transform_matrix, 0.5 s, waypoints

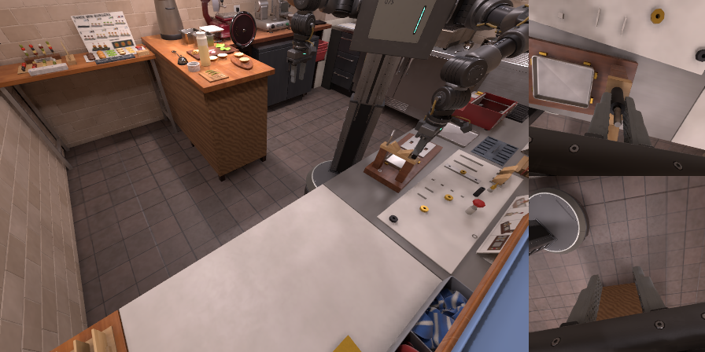R 431 -350 1182, 0 0 -100, 89 -45 0, 42. L 597 195 1056, 0 1 -100, 89 -45 0, 17. Base. Camera 1437 -86 1580, -65 -27 -71, -39 92 0
right matrix: 0.446 0.895 0.002 0.431 0.895 -0.446 0.003 -0.350 0.003 0.000 -1.000 1.182; gripper: 0.042
left matrix: 0.455 0.891 0.002 0.597 0.891 -0.455 0.010 0.195 0.010 -0.003 -1.000 1.056; gripper: 0.017
base: 0.000 0.000 0.000

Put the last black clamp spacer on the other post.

right matrix: 0.446 0.895 0.001 0.432 0.895 -0.446 0.003 -0.350 0.003 0.000 -1.000 1.182
left matrix: 0.448 0.894 0.000 0.597 0.894 -0.448 0.005 0.195 0.004 -0.002 -1.000 1.063; gripper: 0.032
base: 0.000 0.000 -0.001
